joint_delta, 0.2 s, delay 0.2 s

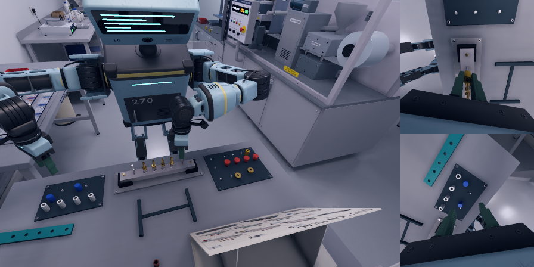R joints 136 77 -101 120 -82 94 -92, 410 -382 152, 1 0 -100, -71 -70 -1, 52. L joints 127 25 -99 113 -83 82 -18, 420 65 108, 0 0 -100, 97 -26 0, 16. Torso joints 409. Base. Camera 947 -57 657, -73 27 -63, 30 95 6

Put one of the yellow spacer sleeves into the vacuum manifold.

L467497478500459477507484
